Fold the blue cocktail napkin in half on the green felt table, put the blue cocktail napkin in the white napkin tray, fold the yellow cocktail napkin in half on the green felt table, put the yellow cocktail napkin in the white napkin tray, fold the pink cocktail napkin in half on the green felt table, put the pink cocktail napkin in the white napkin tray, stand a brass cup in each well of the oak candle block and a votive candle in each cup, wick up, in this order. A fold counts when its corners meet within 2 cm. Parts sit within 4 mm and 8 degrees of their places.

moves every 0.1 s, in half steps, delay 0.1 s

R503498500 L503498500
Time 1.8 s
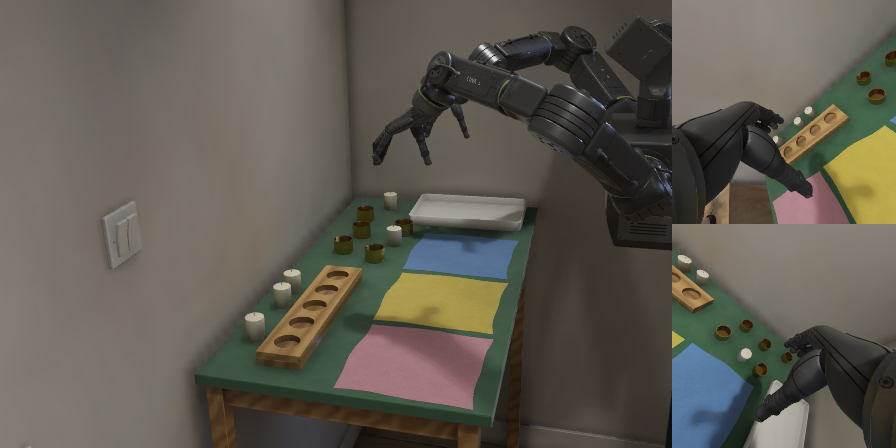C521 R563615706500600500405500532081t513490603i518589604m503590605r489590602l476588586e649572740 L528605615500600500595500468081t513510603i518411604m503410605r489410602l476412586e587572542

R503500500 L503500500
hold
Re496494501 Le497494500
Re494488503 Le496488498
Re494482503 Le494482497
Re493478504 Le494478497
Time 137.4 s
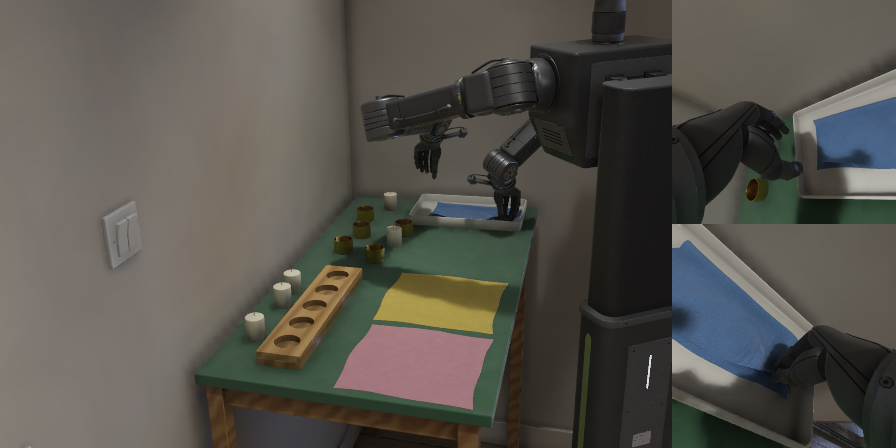C521 R607684742501600501540499591000t512532606i518541605m507542606r490538602l477540592e656596729 L560654755500600500508500400043t512488604i518433605m503433605r489433602l477431592e522596669

R502492496t500491499i501513501m498512500r500517500l499516501e496490501
R502490496t502488500i502514500m499511500l500515500e496490501
R502488496t501486500i502513499m500511500r501509499l502508499e499490501
R503486497t500494500i501505499m500505500e500488503
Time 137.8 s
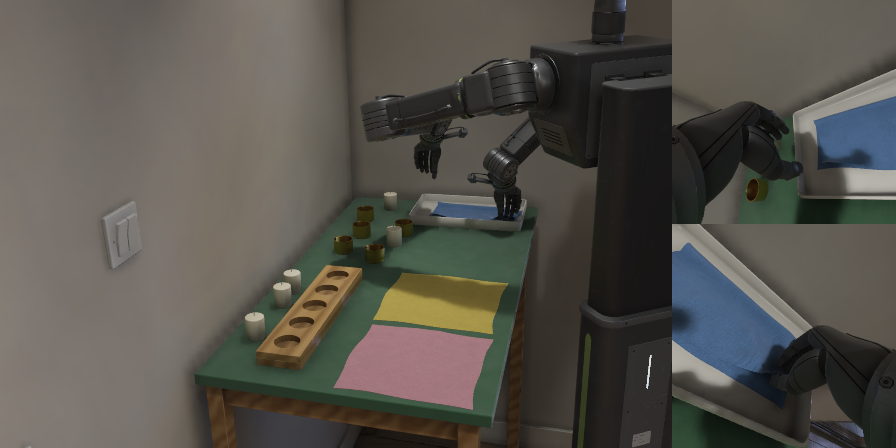C521 R607683741501600501540499591016t513525605i517554606m503553605r489555602l476557593e656594729 L560654755500600500508500400043t512488604i518433605m503433605r489433602l477431592e522596669

R503484497500498503500r500502500
R501484499500496503500
R501484499499494501500
R500484500499494501500
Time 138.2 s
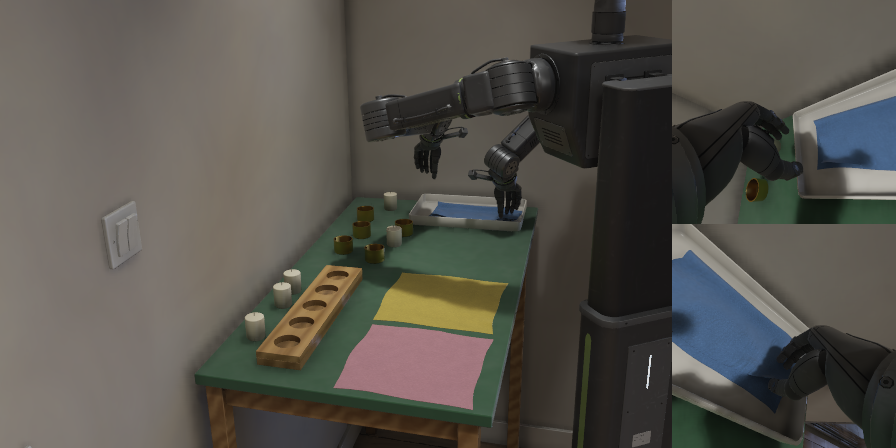C521 R607681741500600501539499592023t512521604i518557605m504557605r490557602l477559592e656592730 L560654755500600500508500400043t512488604i518433605m503433605r489433602l477431592e522596669

R500486500499494501500
R500490500
R501494499
R501496499500498500500
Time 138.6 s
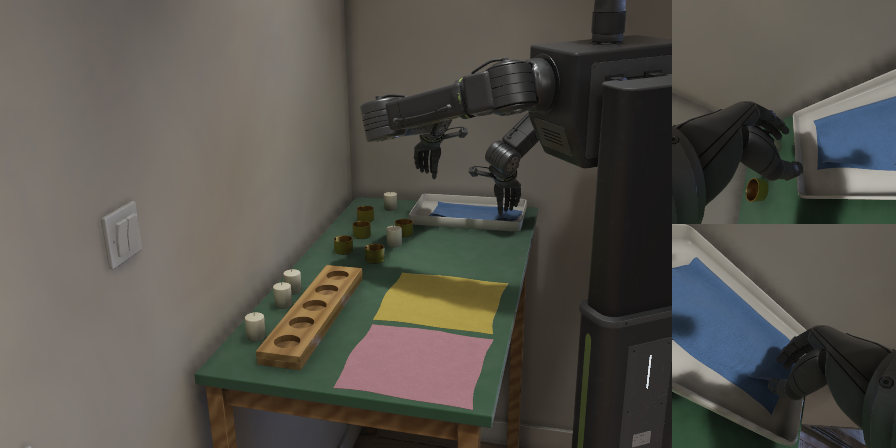C521 R606679742499600500536500593023t512521604i518557605m504557605r490557602l477559592e657590731 L560654755500600500508500400043t512488604i518433605m503433605r489433602l477431592e522596669

hold
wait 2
R503506497497500503500
R506512497494500503500
R507518496490500504500
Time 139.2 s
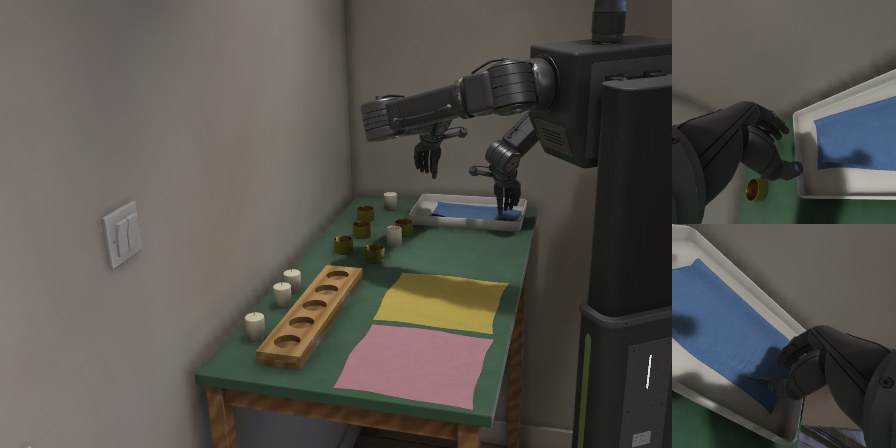C521 R606679741499600500536500593023t512521604i518557605m504557605r490557602l477559592e657590731 L560654755500600500508500400043t512488604i518433605m503433605r489433602l477431592e522596669

R507520496487500504500
R506520497487500504500
R504516499490500504500
R503510497493500504500
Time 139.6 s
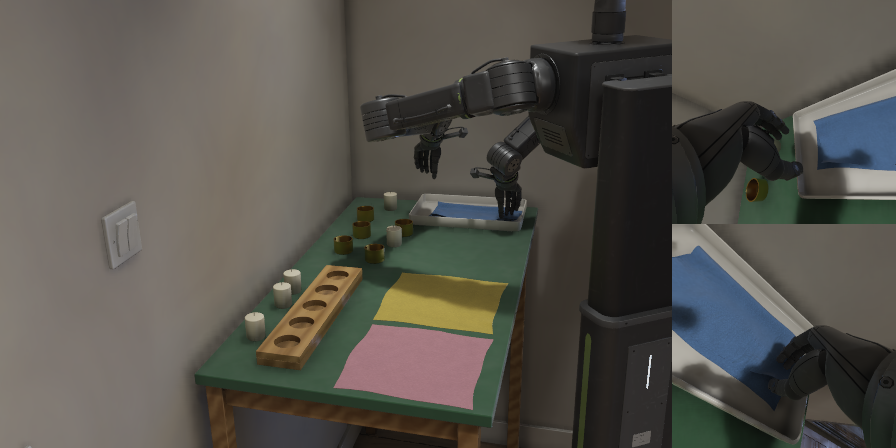C521 R607682741497600494536507593023t512521604i518557605m504557605r490557602l477559592e659592731 L560654755500600500508500400043t512488604i518433605m503433605r489433602l477431592e522596669

R503504497
hold
hold
hold
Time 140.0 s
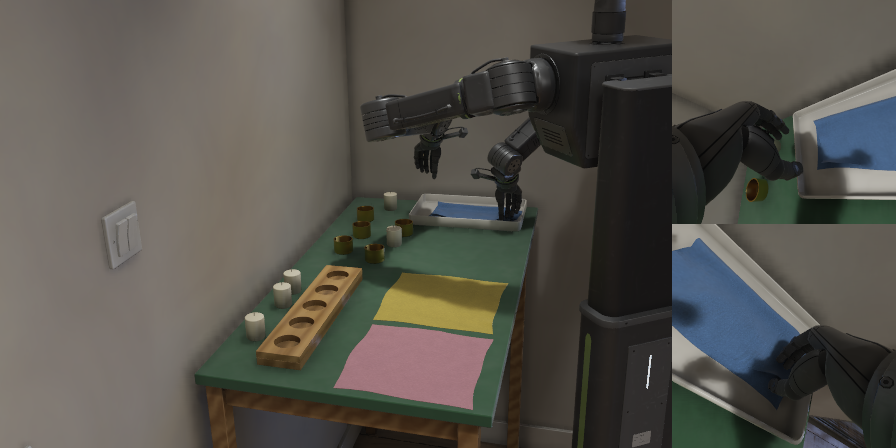C521 R607684741496599490536511593023t512521604i518557605m504557605r490557602l477559592e661593731 L560654755500600500508500400043t512488604i518433605m503433605r489433602l477431592e522596669

R503502497
R503504497
R503506497
R503506500
R503506500
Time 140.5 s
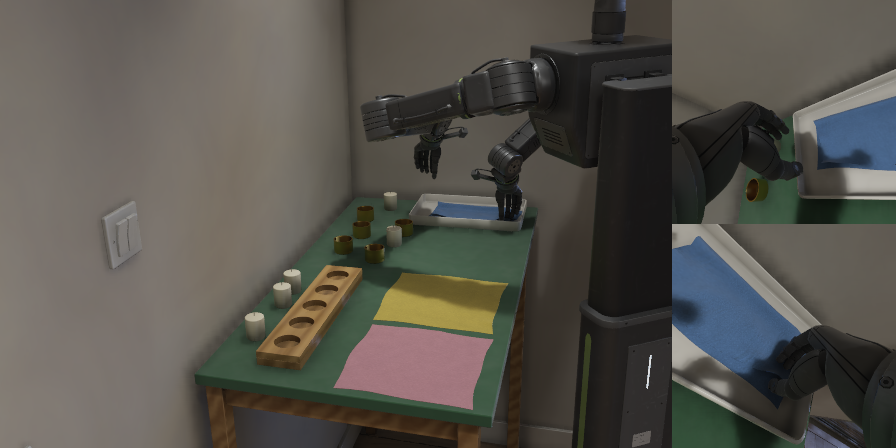C521 R607684741496599490536511593023t512521604i518557605m504557605r490557602l477559592e661593731 L560654755500600500509500400043t512488604i518433605m503433605r489433602l477431592e522596669

R503506500
R501506499499500499500
R503506497
R501498499500500500500
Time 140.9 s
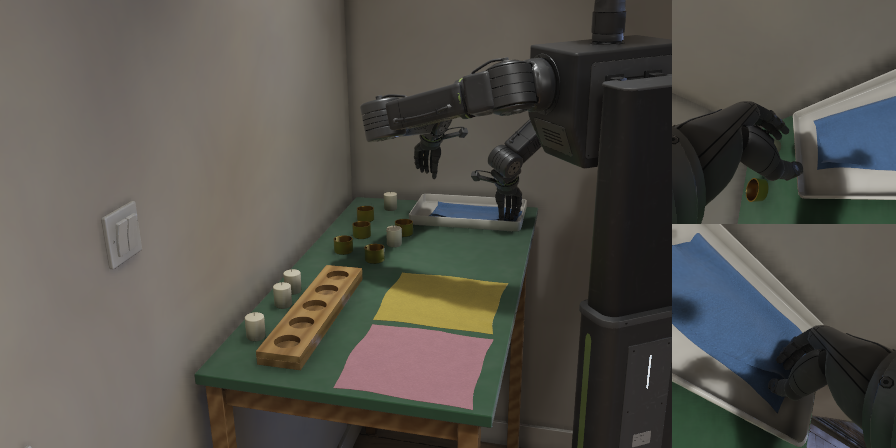C521 R607685741496599490536510593022t512521604i518557605m504556605r490557602l477559592e660594731 L560654755500600500508500400043t512488604i518433605m503433605r489433602l477431592e522596669

Ri499500501
Rm500501501
hold
R503500497i500501500m500501500
hold
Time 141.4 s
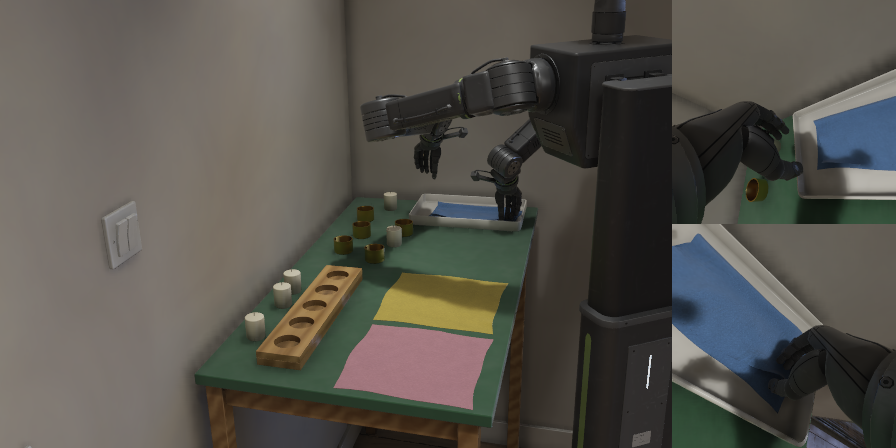C521 R607685741496599490536510593022t512521604i517556605m504557605r490557602l477559592e660594731 L560654755500600500508500400043t512488604i518433605m503433605r489433602l477431592e522596669

R504500499t500503500i500497500m500497500r500497500l500497500
R506500503t500505500i500495500m500496500r500495500l500495500
R507500507i500495500m500495500r500495500l500495500
R507502510t500504500i500494500m500495500r500495500l500495500
R508500512t500504500i500495500m500495500r500495500l500494500
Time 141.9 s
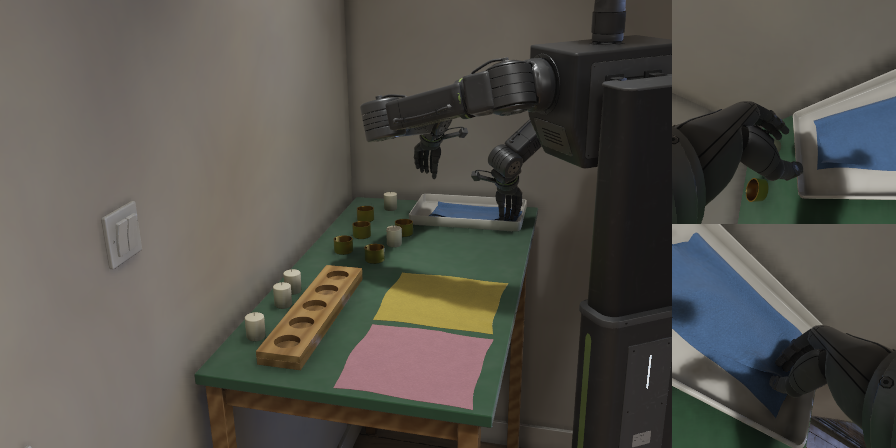C521 R607685742496599490536510593013t513526604i517551605m504552605r490553602l477554592e661594731 L560654755500600500508500400043t512488604i518433605m503433605r489433602l477431592e522596669

R507500510t500504500i500495500m500495500r500495500l500494500
R507502510t500504500i500495500m500496500r500495500l500494500
R507502510t500504500i500495500m500496500r500495500l500494500
R505500509t500504500i500495500m500496500r500495500l500494500
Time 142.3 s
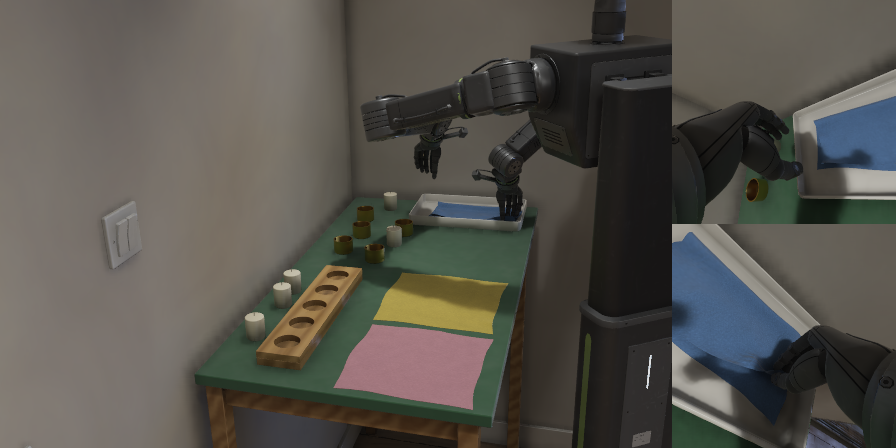C521 R608685743496599490536510593002t513530604i517544605m504546605r489546602l476547592e662594731 L560654755500600500508500400043t512488604i518433605m503433605r489433602l477431592e522596669

R505500509t500505500i500496499m500496500r500495500l501494500
Rt500506500i500496499m500496501r500495500
Rt500508500m500496501r500495500
Rt501510497i500496498m500499499
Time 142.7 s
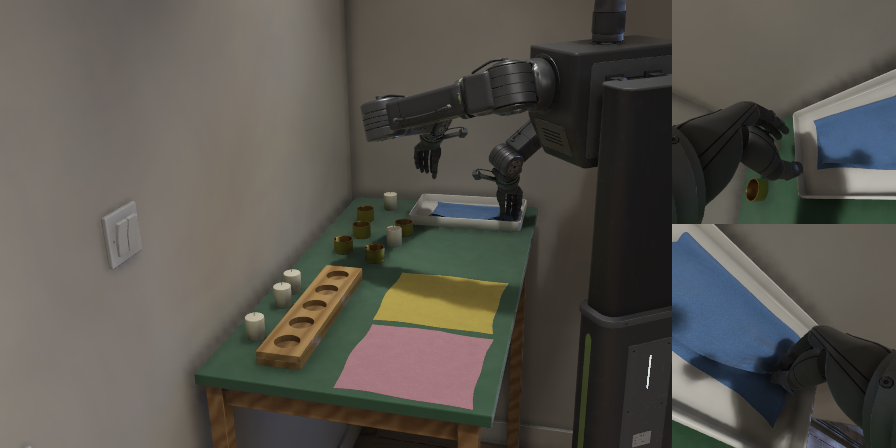C521 R609685745496599490536511593000t512531606i518541605m504541606r489540603l477540592e662594731 L560654755500600500509500400043t512488604i518433605m503433605r489433602l477431592e522596669

R503502500t503523491i499488495m500495497
R503502500t504536483i497482491m501490495
Rt505538480i498480490m501489495
hold
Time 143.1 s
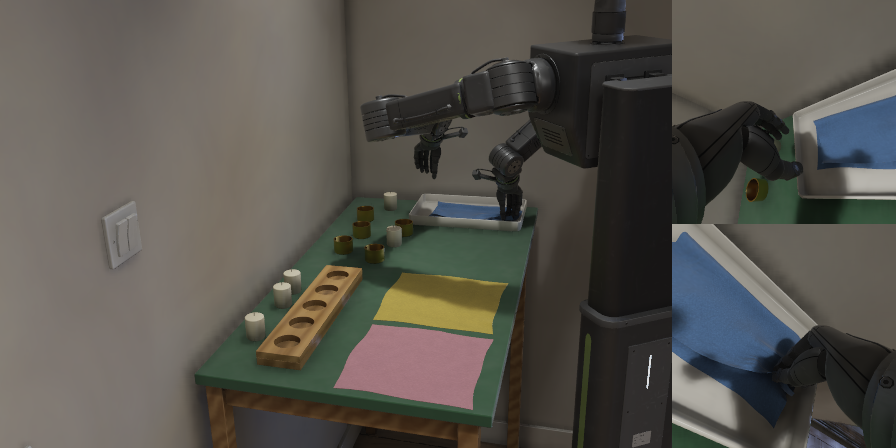C521 R609685745496599490536511593000t512534605i517540605m503539605r489538602l477540592e662594731 L560654755500600500509500400043t512488604i518433605m503433605r489433602l477431592e522596669

hold
hold
R501494499
R501488499501498499500
R500478497503498497500
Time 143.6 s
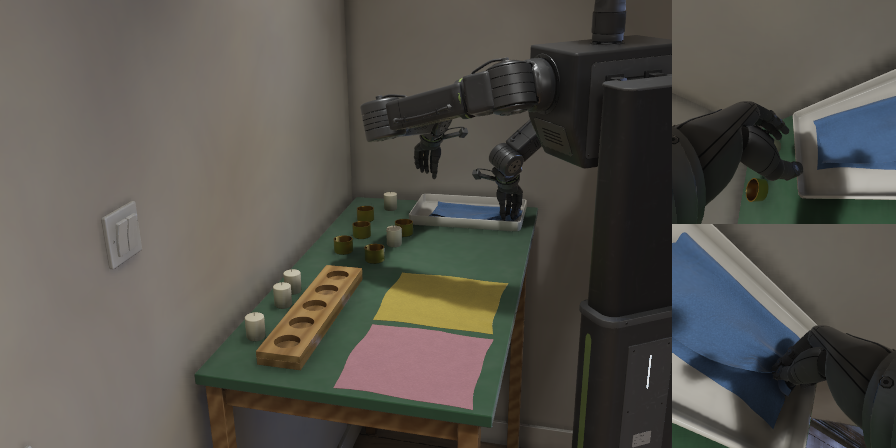C521 R609685745496599490535511593000t512536605i518540605m504539605r489538602l477540592e662594731 L560654755500600500508500400043t512488604i518433605m503433605r489433602l477431592e522596669

R499470496504498499500
R496466496506498497500
R496464496506498497500
R495464494507498496500
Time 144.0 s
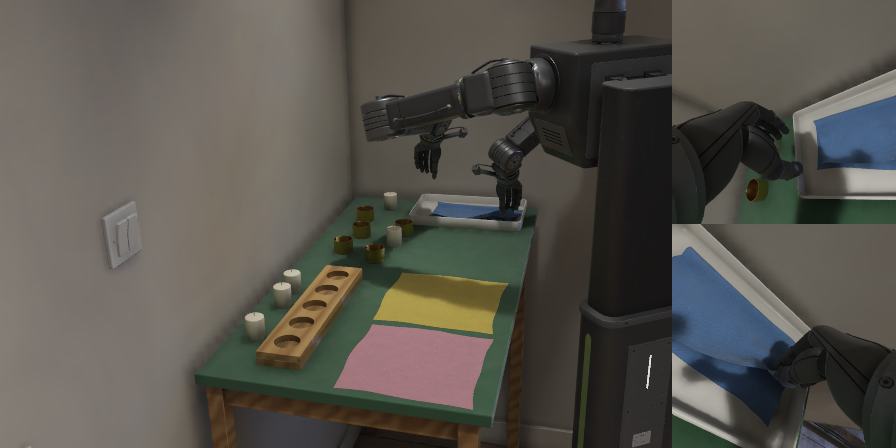C521 R608681745498600493534508594000t512537605i518540605m504539606r489538602l477540592e662591732 L560654755500600500508500400043t512488604i518433605m503433605r489433602l477431592e522596669

R493464493509498498500
R492466491509498498500
R491468490509498498500e482478498
R488478484507498499500e476484495
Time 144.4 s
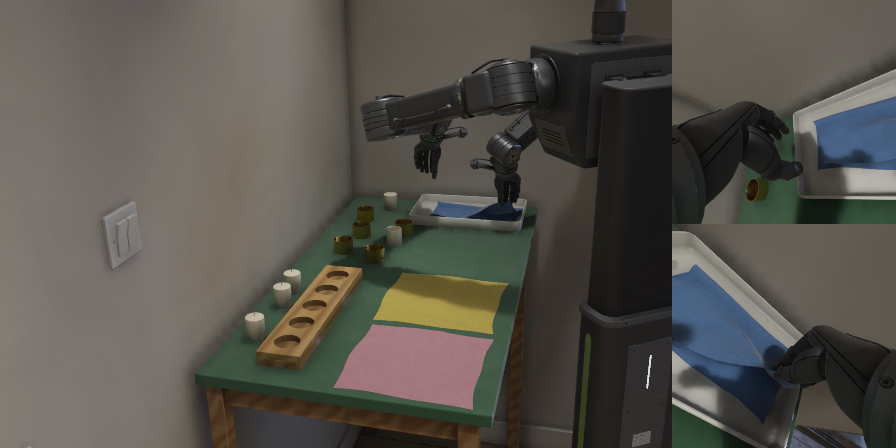C521 R607675744499600497533503594000t512537605i518540605m504539606r489538602l477540592e661588732 L560654755500600500509500400043t512488604i518433605m503433605r489433602l477431592e522596669

R485492478504498499500e471486492
R487504477
R488510478
R492512483
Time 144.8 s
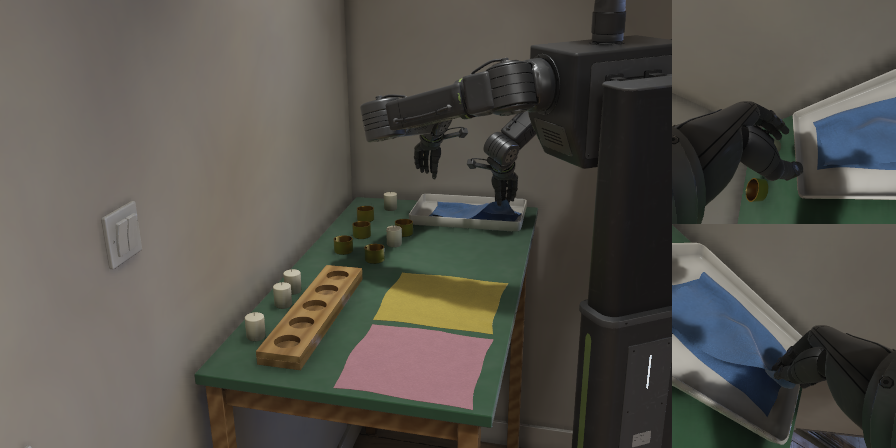C521 R604674741500600500532500595000t511537605i518540605m504539606r489538602l477540592e657586731 L560654755500600500508500400043t512488604i518433605m503433605r489433602l477431592e522596669

R496512487
hold
R502504496
hold
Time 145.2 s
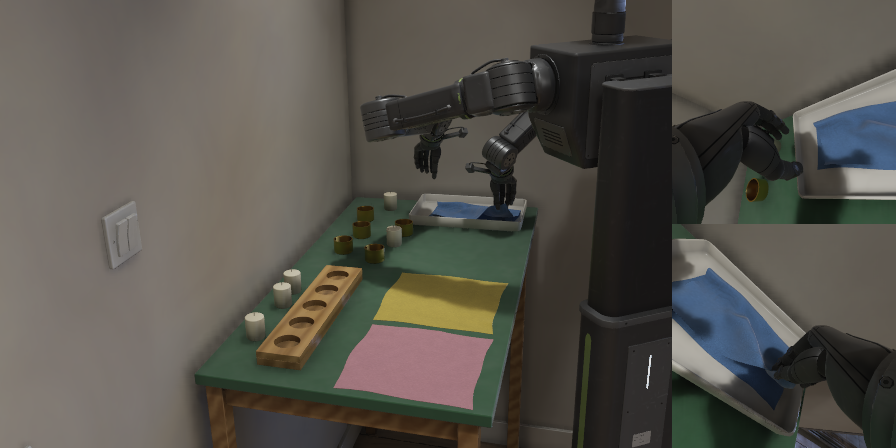C521 R603676739500600500532500595000t511537605i518540605m504539606r489538602l477540592e655587730 L560654755500600500508500400043t512488604i518433605m503433605r489433602l477431592e522596669

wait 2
R502500496
R500502494
R498504491
R498508491501498499500
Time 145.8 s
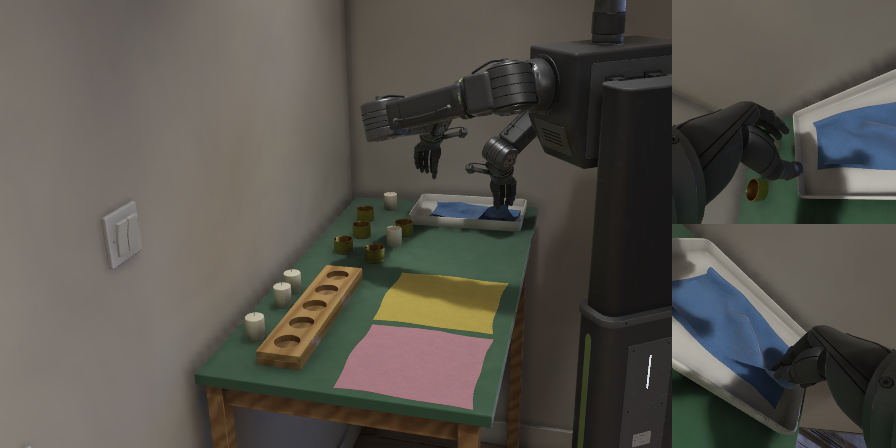C521 R603676739500600500532500595000t511537605i518540605m504539606r489538602l477540592e655588730 L560654755500600500508500400043t512488604i518433605m503433605r489433602l477431592e522596669

R498510489
R498510489
R498510491501498501500
R499510493
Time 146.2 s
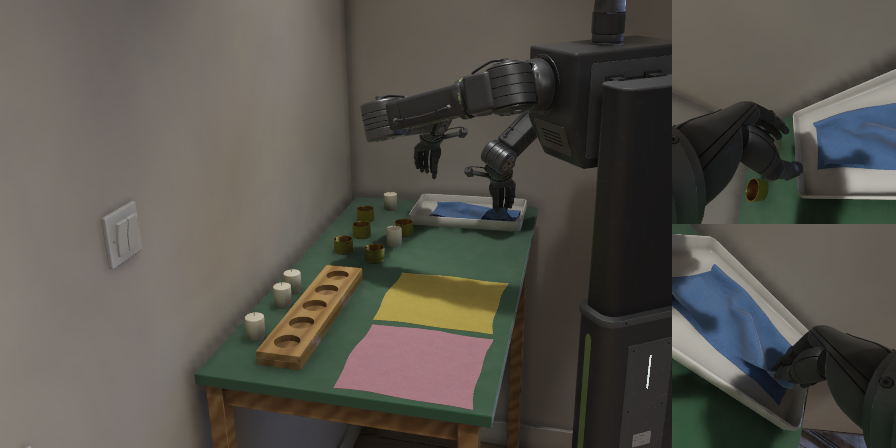C521 R602678738501600500532500595000t511537605i518540605m504539606r489538602l477540592e654589729 L560654755500600500509500400043t512488604i518433605m503433605r489433602l477431592e522596669

R499512493
R499512493500498500500
R499512493
R500512494500498500500
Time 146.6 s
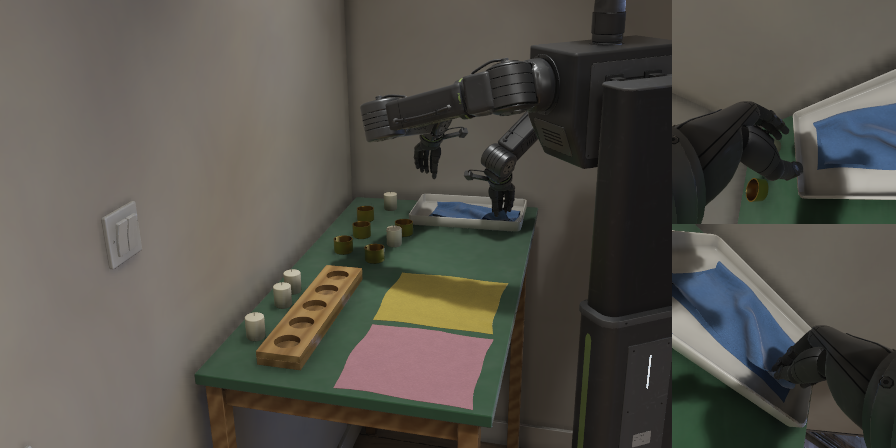C521 R601680737500600500531500595000t511537605i518540605m504539606r489538602l477540592e653591729 L560654755500600500509500400043t512488604i518433605m503433605r489433602l477431592e522596669

R502512496500498500500e502518496
R502510496
hold
hold
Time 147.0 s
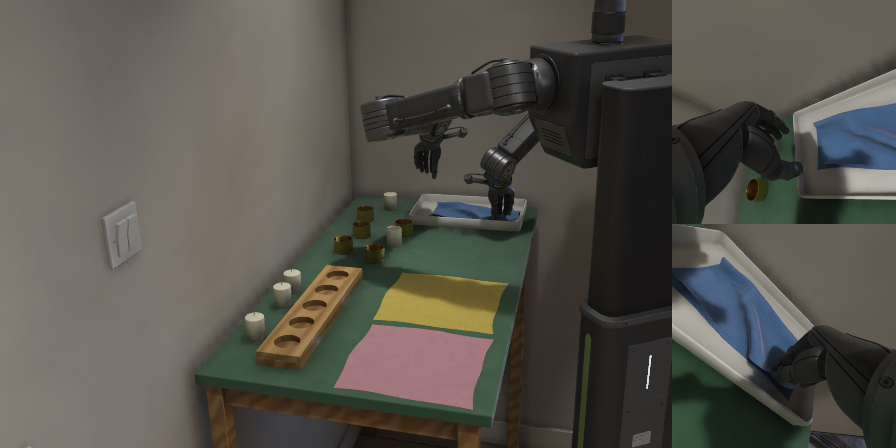C521 R601682736501600500530500596000t511537605i518540605m504539606r489538602l477540592e653593728 L560654755500600500508500400043t512488604i518433605m503433605r489433602l477431592e522596669

hold
R501496499
R501494499t505527486i498486493m500494496r500503500l499502500
R502490496t503508495i499499499m500505499r499510501l498509501
R502488496t501489500i500513501m500512500r499514500l499515500e496488501
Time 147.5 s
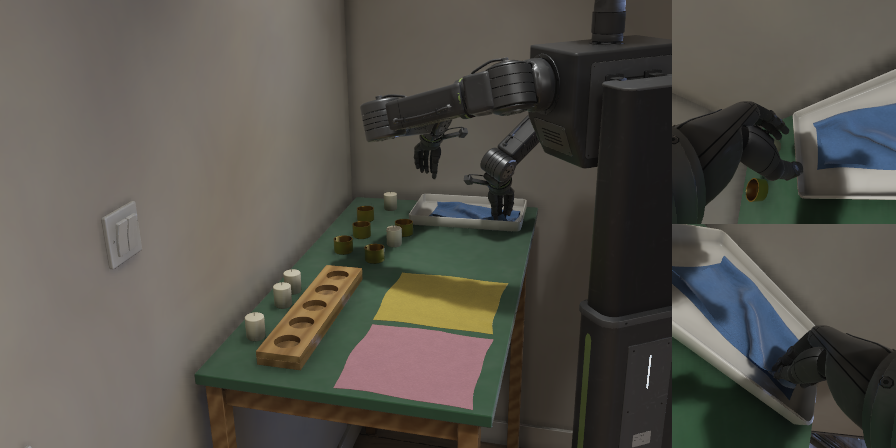C521 R601682736501600500530500596000t511537605i518540605m503539606r489538602l477540592e653593728 L560654755500600500508500400043t512488604i518433605m503433605r489433602l477431592e522596669

R500482497t502486500i501514500m500514500r500513500l500513500e497482503
R500480497500498500500t502482501i500515500m501512500r501507499e494478503
R499476499t501490500i500508500m501508500r501506500l501505499
R497474500500494500500t500497500i499502500m501503500
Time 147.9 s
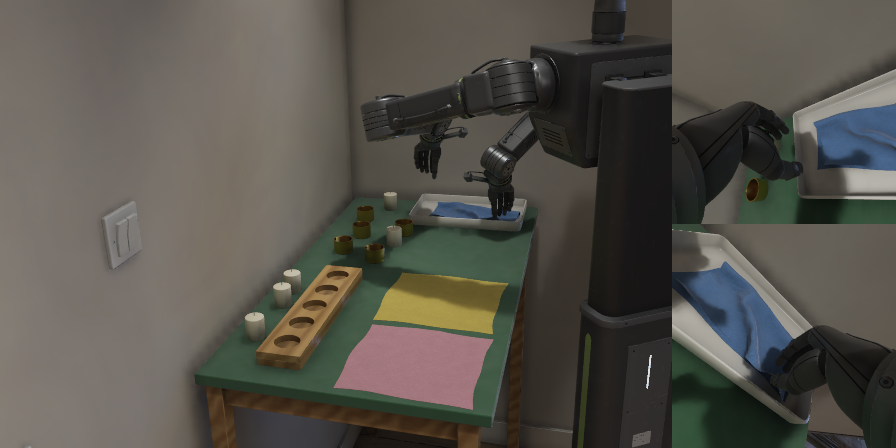C521 R601680736500600500529500596015t513525604i518554605m503553605r489553602l476555592e652591728 L560654755500600500508500400043t512488604i518433605m503433605r489433602l477431592e522596669

R499474501500492500500
R499476501499490501500
R498478504499488501500
R498482504499486501500
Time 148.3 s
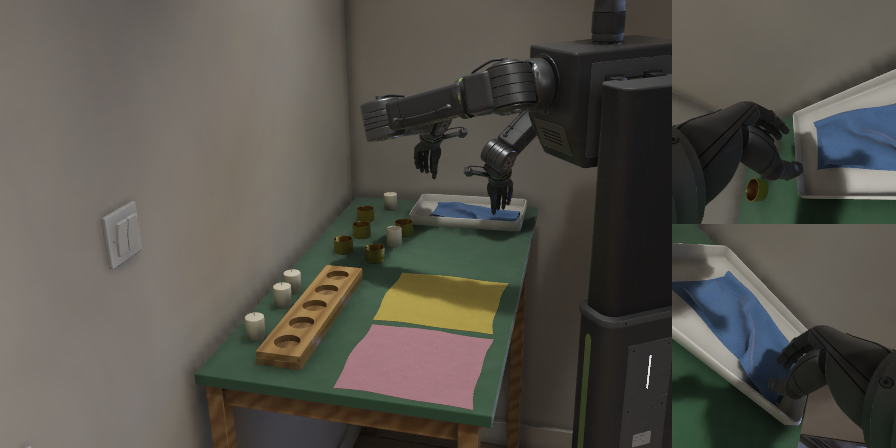C521 R600676736500600500526500597021t513522604i517556605m504556605r490556602l477558591e653588729 L560654755500600500509500400043t512488604i518433605m503433605r489433602l477431592e522596669

R500486506501484501500
R500490506501486501500
R500494503500490500500
R501496501500494500500
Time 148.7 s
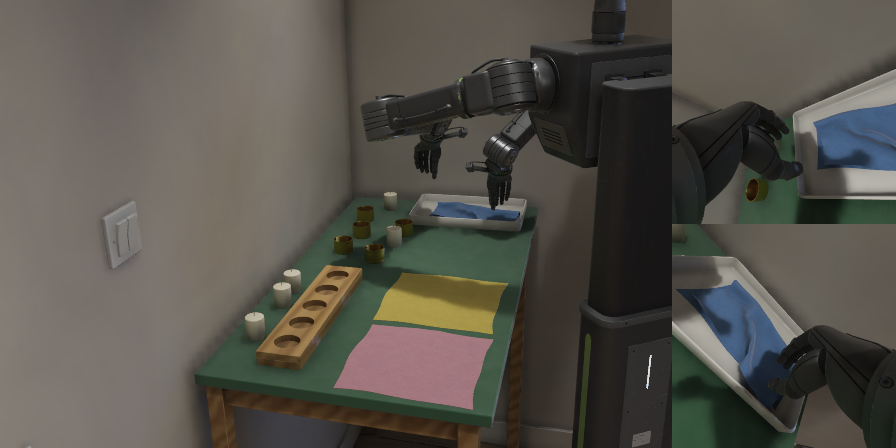C521 R599673737500600500518500598021t513522604i517556605m504556605r490556602l477558591e654585730 L560654755500600500508500400043t512488604i518433605m503433605r489433602l477431592e522596669

hold
hold
hold
R506490503500494500500t500494500i500506500m500506500r500506500l500506500
R507478510500488500500t500489500i500511500m500511500r500511500l500511500
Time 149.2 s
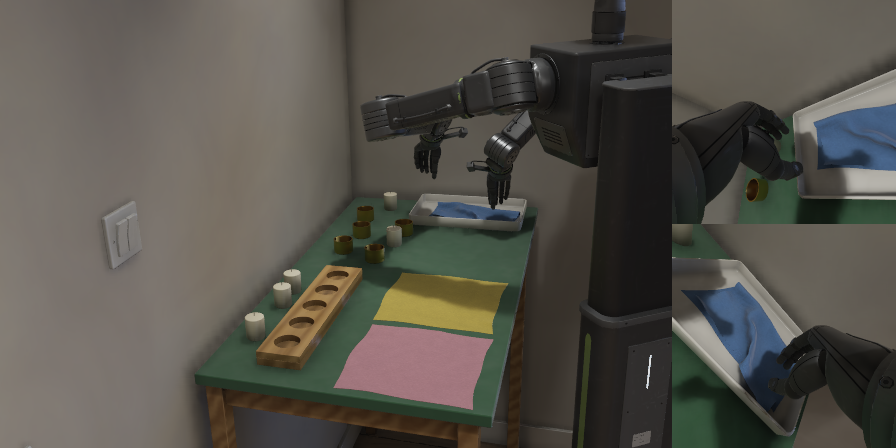C521 R599673737500600500515500599021t513522604i517556605m504556605r490556602l477558591e655585731 L560654755500600500509500400043t512488604i518433605m503433605r489433602l477431592e522596669

R509462519500478500500
R512450525500472500500l500506500
R513442529500468500500
R514438530500466500500
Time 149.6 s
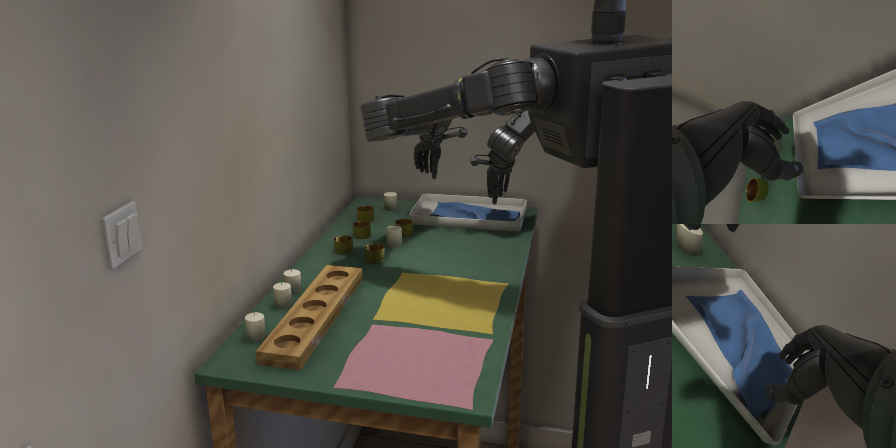C521 R600668740500600500505500600042t513512604i517567605m504567605r490567602l477568592e658580733 L560654755500600500508500400043t512488604i518433605m503433605r489433602l477431592e522596669

R514440530500466500500
R514446527500470500500
R512456522500476500500e548474510
R509466516500482500500e537488507
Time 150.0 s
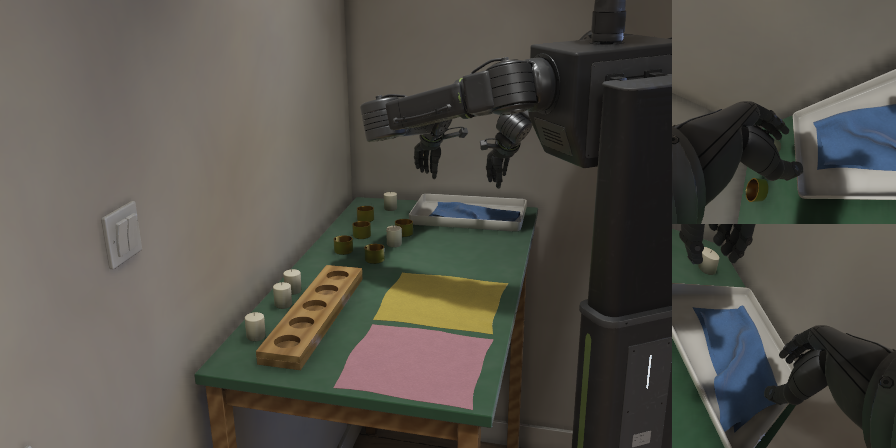C521 R602659745500600500486500599043t513511604i517567605m504567605r490567602l477569592e666571735 L560654755500600500508500400043t512488604i518433605m503433605r489433602l477431592e522596669

R505480509500488500500e527500505
Re513498502
R503496500
hold
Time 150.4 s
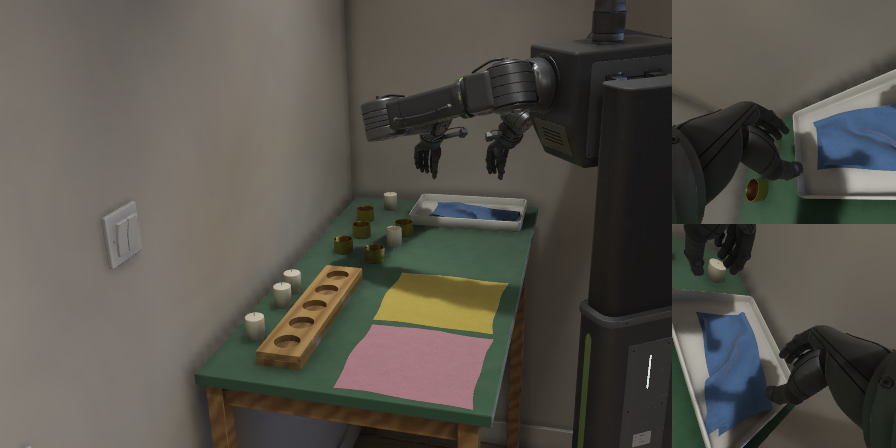C521 R603654747500600500478500597043t513511604i517567605m504567605r490567602l477569592e671570736 L560654755500600500508500400043t512488604i518433605m503433605r489433602l477431592e522596669

hold
hold
L503498497500506500500t500494500i500505500m500504500r500505500l500504500
L503498497500514500500
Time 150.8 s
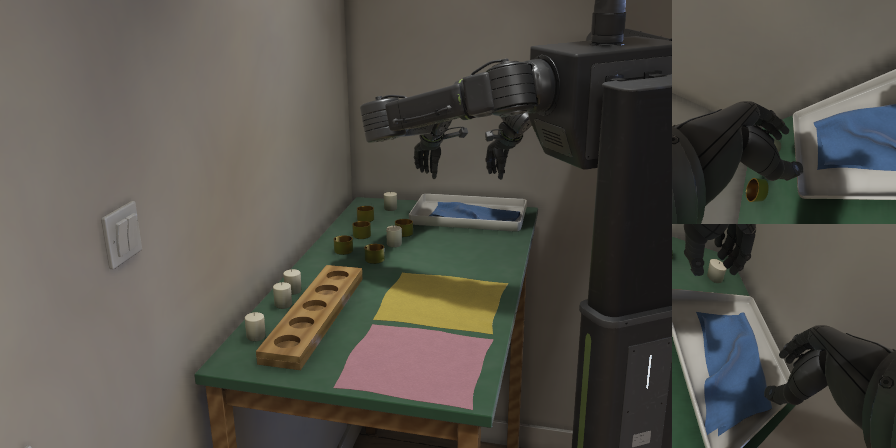C521 R603654747500600500477500597043t513511604i517567605m504567605r490567602l477569592e671569736 L560654755500600500508500400042t512488604i518433605m503433605r489433602l477431592e522596669

L501500499499524501500i500505500m500504500r500505500l500504500
L500502497499532501500t500495500i500505500m500504500r500505500l500504500
L500506497499538501500i500504500m500504500l500504500
L500506497499540501500m500504500l500504500
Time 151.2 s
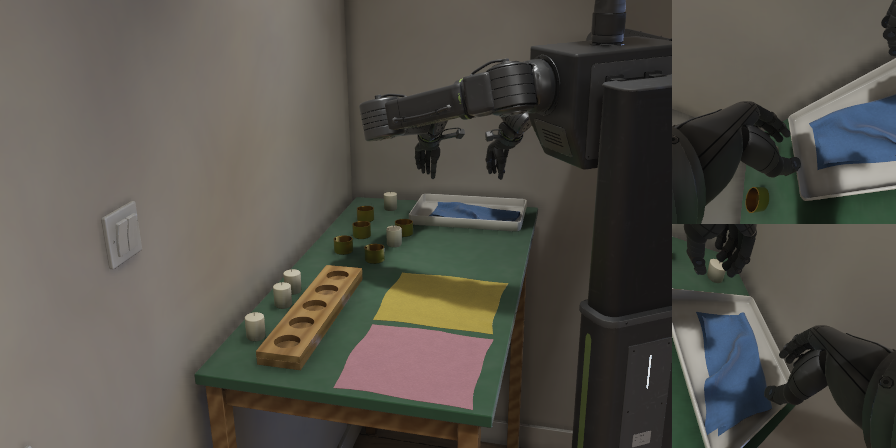C521 R603654747500600500477500597043t513511604i517567605m504567605r490567602l477569592e671569736 L560655755499600499495499400029t512481605i518440605m503438605r489440602l477437592e521595668

L501510499500542500500t501494499i500504499m500501500
L503512497500542500500t500499500i500501500m500501500
L503518497499540501500m500501500e505494509
L503520497497540500500e508496512
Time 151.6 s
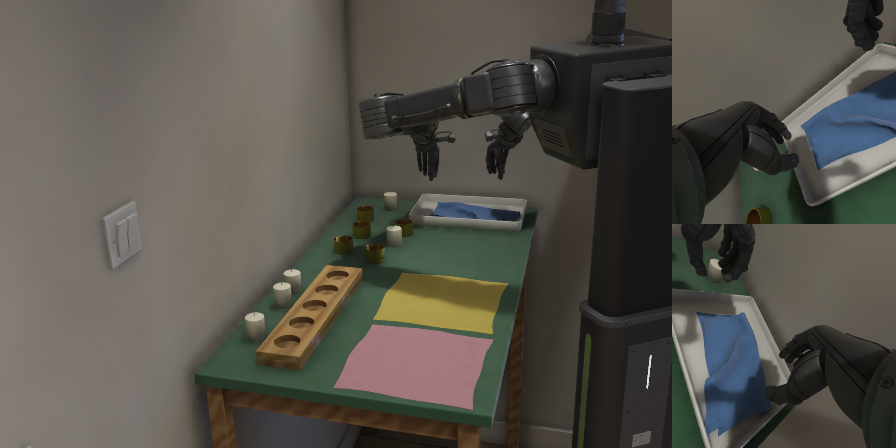C521 R603654747500600500477500597043t513511604i517567605m504567605r490567602l477569592e671569736 L560657755499600499471499404023t513477604i518443605m503441605r489441602l477440592e521594668

L503526497497540500500e512502516
L503530497497542500500t500501500
L504534496500542500500
L504538496500542500500
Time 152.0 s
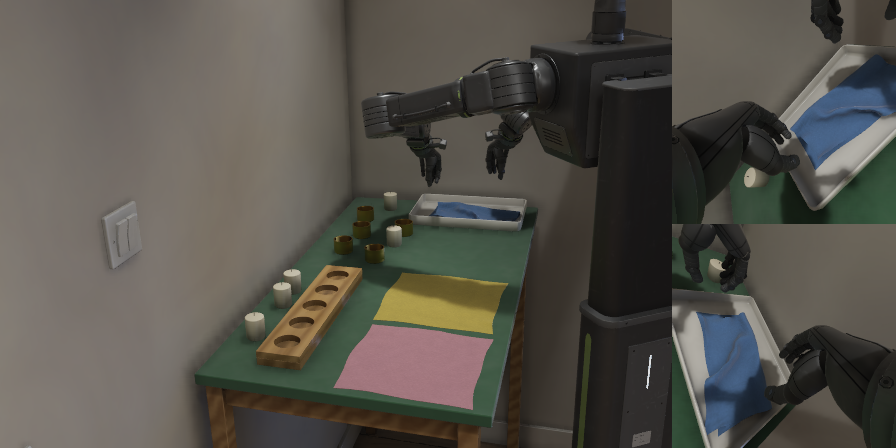C521 R603654747500600500477500597043t513511604i517567605m504567605r490567602l477569592e671569736 L560661755499600497450497414024t512479605i518442605m503442605r489441602l477440592e522594670

L504546496500540500500
L504552496500540500500
L504560496500538500500
L504564496500534503500
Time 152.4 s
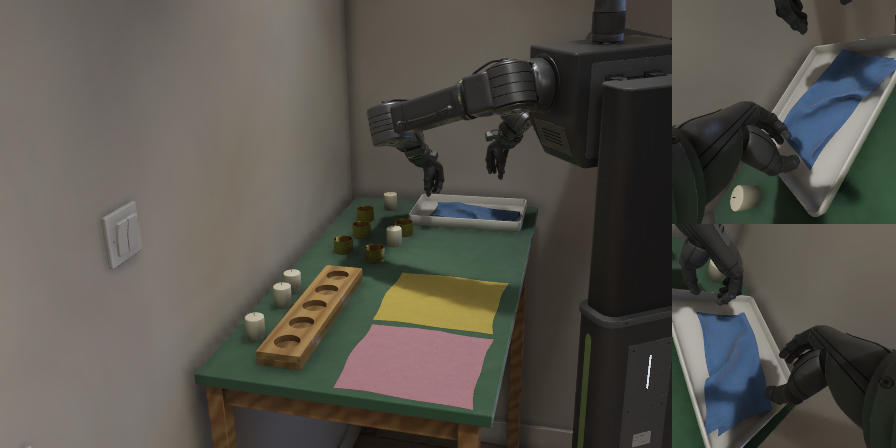C521 R603654747500600500477500597043t513511604i517567605m504567605r490567602l477569592e671569736 L560669755498600497431497428025t512479605i518442605m503442605r489441602l477440592e525599672

L504564496501526501500
L506560497501520501500
L504550496500514500500
L504536496
